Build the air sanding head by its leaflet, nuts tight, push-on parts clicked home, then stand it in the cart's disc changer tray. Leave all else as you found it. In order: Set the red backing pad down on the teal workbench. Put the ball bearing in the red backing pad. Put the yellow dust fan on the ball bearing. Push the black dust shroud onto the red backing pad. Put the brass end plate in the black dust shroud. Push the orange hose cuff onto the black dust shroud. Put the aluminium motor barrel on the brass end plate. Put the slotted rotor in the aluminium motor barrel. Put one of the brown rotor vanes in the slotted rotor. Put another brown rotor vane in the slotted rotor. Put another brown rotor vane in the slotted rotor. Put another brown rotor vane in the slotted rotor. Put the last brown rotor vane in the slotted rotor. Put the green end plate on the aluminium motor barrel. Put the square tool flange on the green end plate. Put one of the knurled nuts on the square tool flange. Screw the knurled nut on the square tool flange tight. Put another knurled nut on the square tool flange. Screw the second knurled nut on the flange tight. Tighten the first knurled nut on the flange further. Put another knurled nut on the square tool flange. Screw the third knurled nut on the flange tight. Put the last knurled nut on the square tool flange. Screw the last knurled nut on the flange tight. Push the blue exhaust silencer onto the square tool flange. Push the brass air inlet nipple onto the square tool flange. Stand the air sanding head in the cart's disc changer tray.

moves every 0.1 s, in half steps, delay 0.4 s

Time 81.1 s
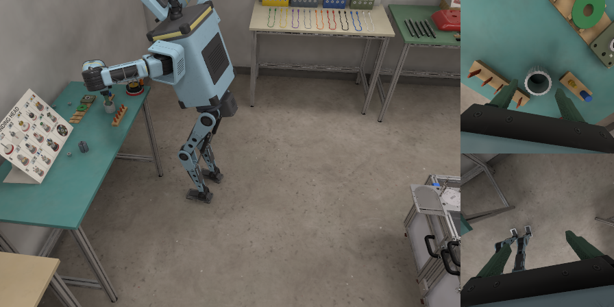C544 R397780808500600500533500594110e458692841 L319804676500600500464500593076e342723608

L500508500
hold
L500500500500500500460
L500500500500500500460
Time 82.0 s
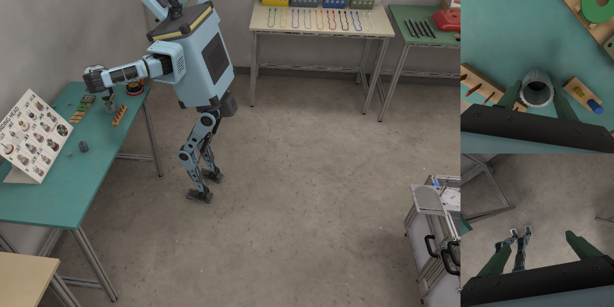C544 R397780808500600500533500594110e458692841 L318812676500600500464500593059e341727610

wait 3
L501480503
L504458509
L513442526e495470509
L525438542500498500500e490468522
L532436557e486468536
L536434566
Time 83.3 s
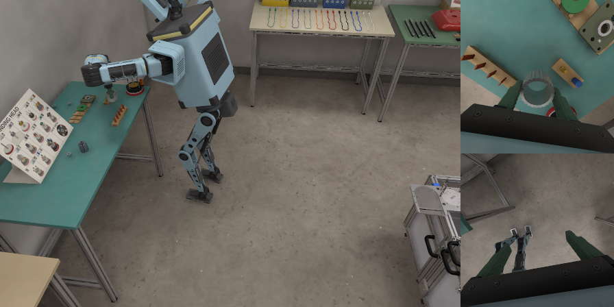C544 R397780808500600500533500594110e458692841 L325794688500600500464500593059e338718616

L545466583e489474579
L546480586
L543492582
L542498572
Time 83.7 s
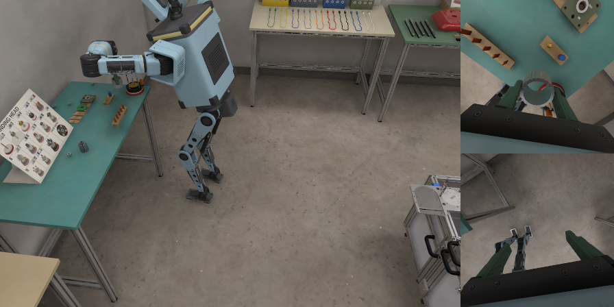C544 R397780808500600500533500594110e458692841 L333782704500600500463500593059e335713629

L531506555
L519510536502498501500
L509508517
L504502505500500500500
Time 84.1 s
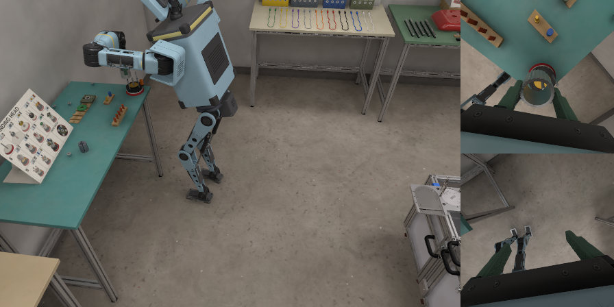C544 R397780808500600500533500594110e458692841 L342779722500600499463500593059e334711647

L500500500
hold
L500504500
L500518500
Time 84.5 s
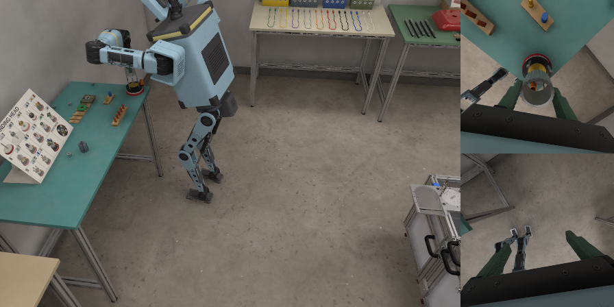C544 R397780808500600500533500594110e458692841 L345781727500600500462500593059e334712652

L500538500
L500556500
L502562501
L503556499e500526509
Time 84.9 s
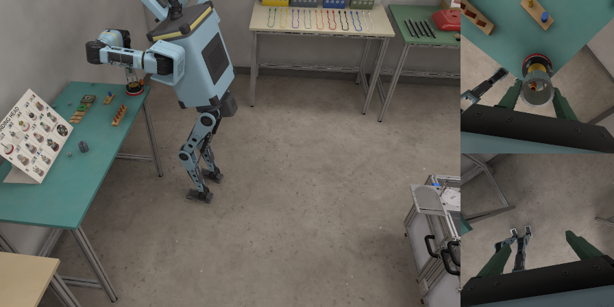C544 R397780808500600500533500594110e458692841 L345782727500600500462500593059e334713653

L500544500e500518504
L500522500
L500508500
hold
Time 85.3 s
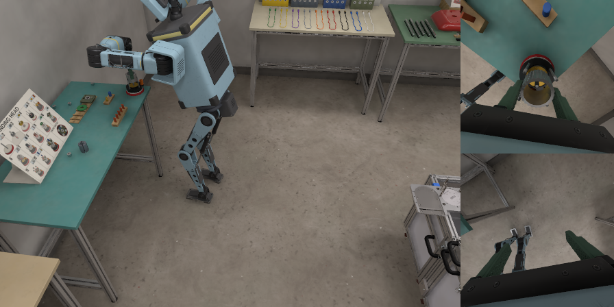C544 R397780808500600500533500594110e458692841 L345795727500600499462500593059e334720654

hold
hold
L500504500
L501508498
L501510498
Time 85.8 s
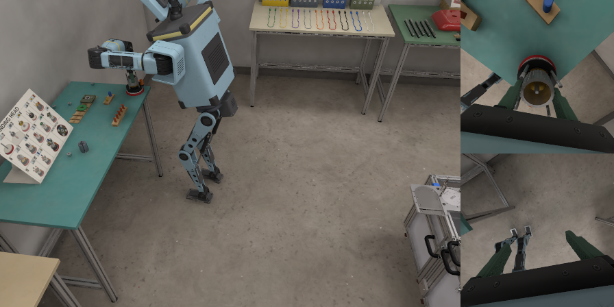C544 R397780808500600500533500594110e458692841 L345798727500600500462500593059e334721655

L500510500
L500508500
L500504500
L500500500
hold
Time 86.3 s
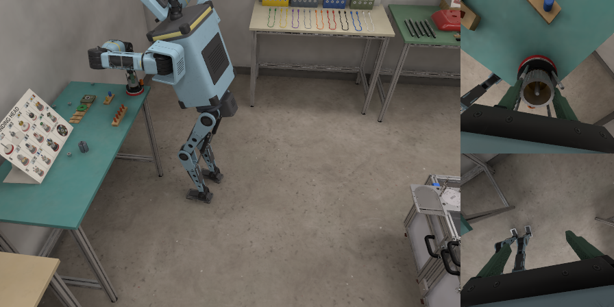C544 R397780808500600500533500594110e458692841 L345800726500600500462500593059e334722655

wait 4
L500500500500500500510
L500500500500500500509
hold
hold
L500496500
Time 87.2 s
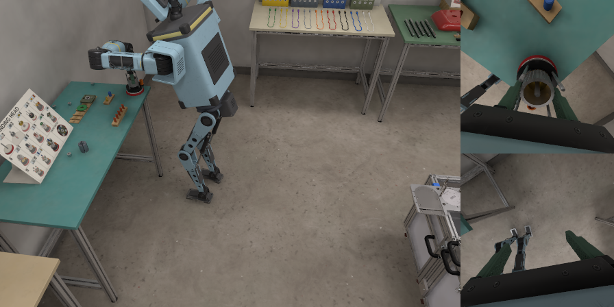C544 R397780808500600500533500594110e458692841 L345801727500600500462500593059e334723655

L500478500
L498456499
L499432495
L496422484
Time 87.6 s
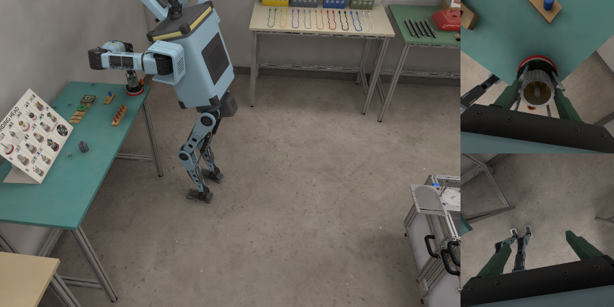C544 R397780808500600500533500594110e458692841 L345800727500600500462500593068e334722655

L487446451
L476480417
L471500401
L469508397500500500466e510498398
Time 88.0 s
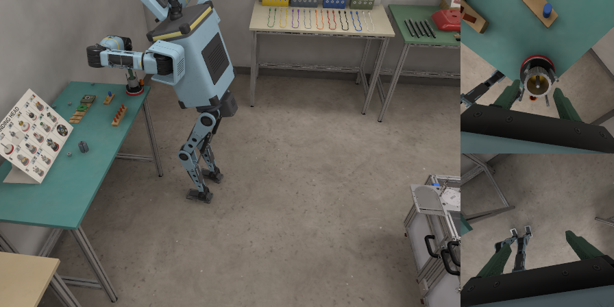C544 R397780808500600500533500594110e458692841 L344787725500600500462500593068e334716651

L471512401e517500401
L471512401e523506398
L471514398e530508402
L472514396498502499500
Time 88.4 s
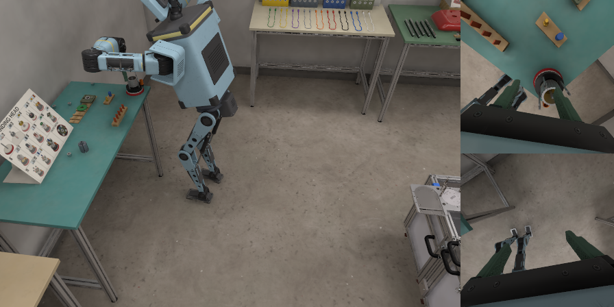C544 R397780807500600500533500594110e458692841 L339785705499600500462499593067e335714631

L471512398
L470514400
L471514398
L472512399
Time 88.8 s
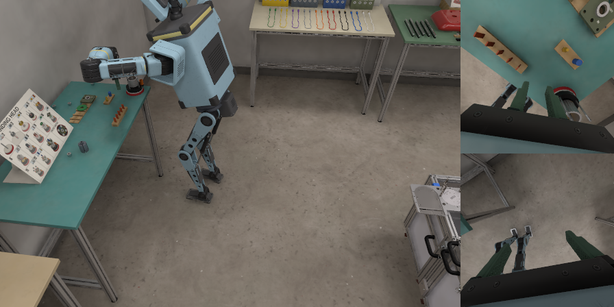C544 R397780808500600500533500594110e458692841 L333788683500600500463500593034e341716609

L471512398
L470514400e556508438
L470514400e557508445
L470512400e556512449
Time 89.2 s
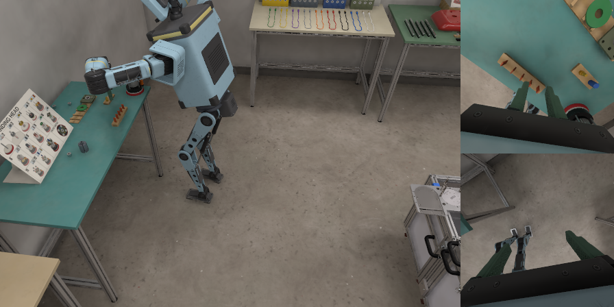C544 R397780808500600500533500594110e458692841 L327791661500600500463500593034e353719591

L471510398e551508460
L472516399
L470510400500502500500
L471514398
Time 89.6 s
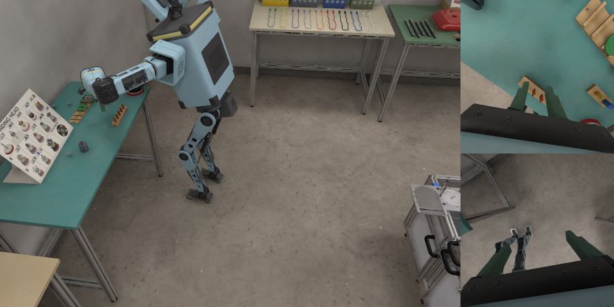C544 R397779808500600500533500594110e458692841 L321794639500600500463500593034e365721579

L471512398
L470512400
L471512405
L473510413
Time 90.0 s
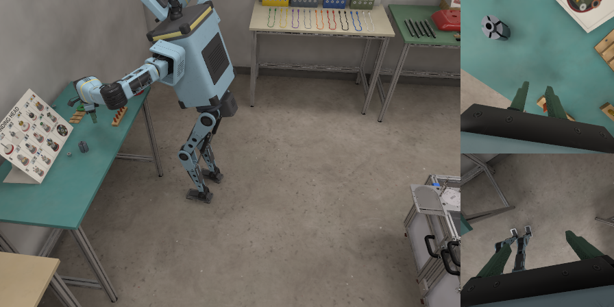C544 R397780808500600500533500594110e458692841 L316797617500600500464500593034e375724573

L480508431
L487506451
L493504473
hold
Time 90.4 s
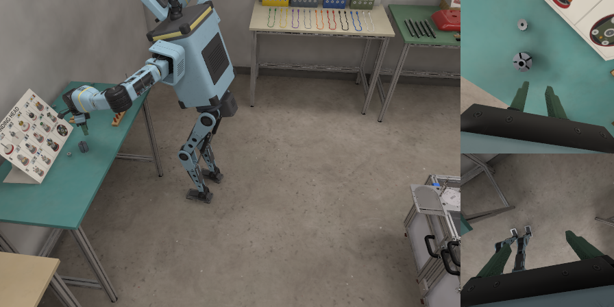C544 R397780808500600500533500594110e458692841 L310799597500600500464500593034e379725570

hold
hold
hold
L493514496
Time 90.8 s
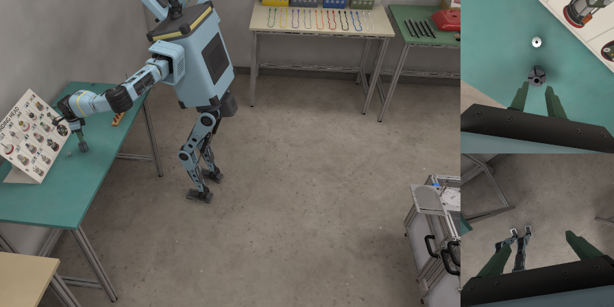C544 R397780808500600500533500594110e458692841 L308800590500600500464500593034e379725570

L489526491499502502500
L491532492
L495528497
L498518499
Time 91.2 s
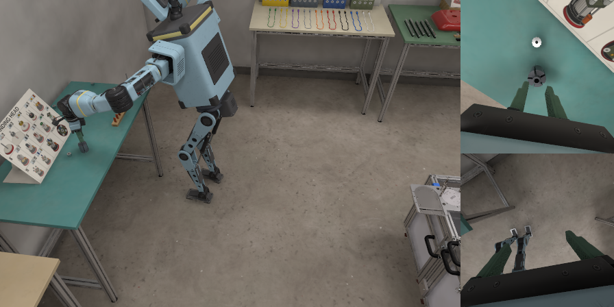C544 R397780808500600500533500594110e458692841 L308801589500600500464500593034e378725570

hold
hold
L500500500500500500466
hold
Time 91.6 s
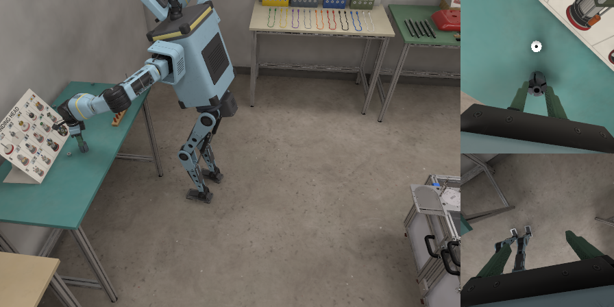C544 R397780808500600500533500594110e458692841 L306807588500600500465500594034e376726572

hold
hold
hold
hold
L503478506
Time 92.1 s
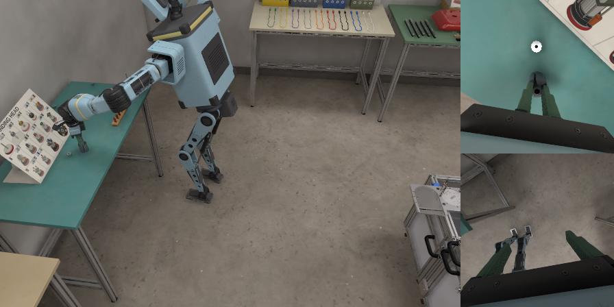C544 R397780808500600500533500594110e458692841 L306807588500600500465500594018e376726572

L506458517
L513456546
L522464575
L527470594
L529474602
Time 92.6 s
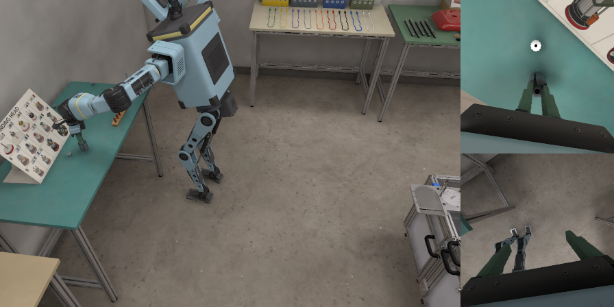C544 R397780807500600500533500594110e458692841 L307803590499600500465500594018e378725571

L530476605e475488511
L531476603
L530476605
L533480604501498498500
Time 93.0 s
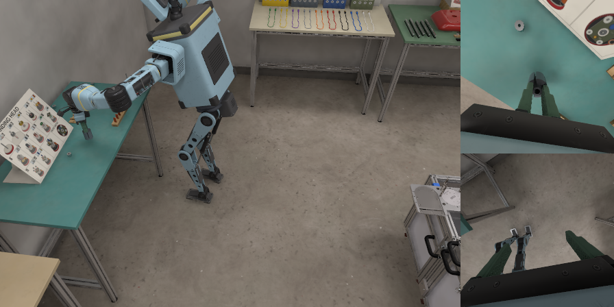C544 R397780808500600500533500594110e458692841 L312796609499600499465501594018e377724571

L531476603
L531476603e449480540
L531476603e446478547
L530476605e443478555
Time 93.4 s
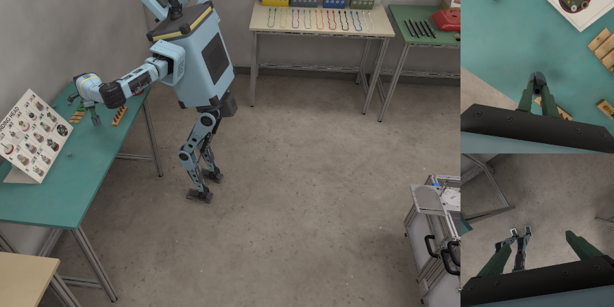C544 R397780808500600500533500594110e458692841 L318791631499600499464500593018e369722576

L531476603e444480562
L528474604e444478570
L530478605e445480577
L530476605e449478581
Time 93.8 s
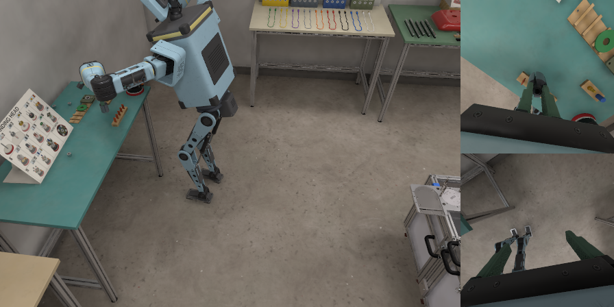C544 R397780808500600500533500594110e458693841 L324786654500600499464501593018e357718586

L531474603e455478587
L531476603e460478590
L529478602e466480596
L529478602e472482597
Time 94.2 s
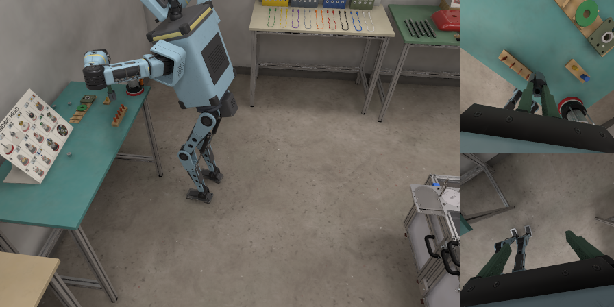C544 R397780808500600500533500594110e458692841 L330781676500600499464501593018e345713603

L531482603e478486603
L531488603e485488604
L529492599
L526494591
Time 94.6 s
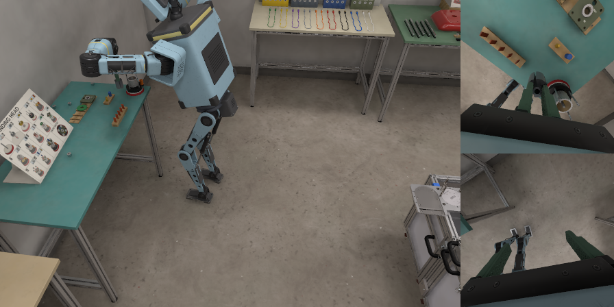C544 R397780808500600500533500594110e458692841 L337776699500600499464501593018e337709624

L520504569
L514510545
L506508522
hold
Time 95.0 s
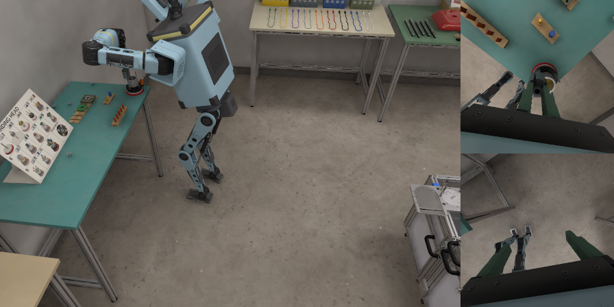C544 R397780808500600500533500594110e458692841 L343774720500600499464501593018e334707646

L500500500
hold
hold
L500504500
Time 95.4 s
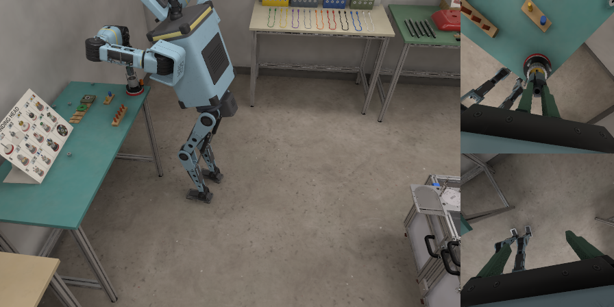C544 R397780808500600500533500594110e458692841 L344776727500600500464500593018e335708652

L500508500
L500510500
L500510500
L501512498
L501512498
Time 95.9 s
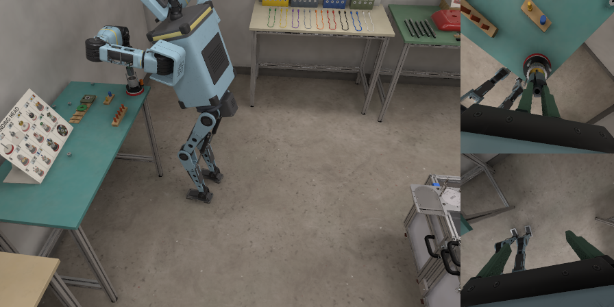C544 R397780808500600500533500594110e458692841 L344777727500600500464500593018e334709652

L501510498
L500510500
L502510501
L502510501
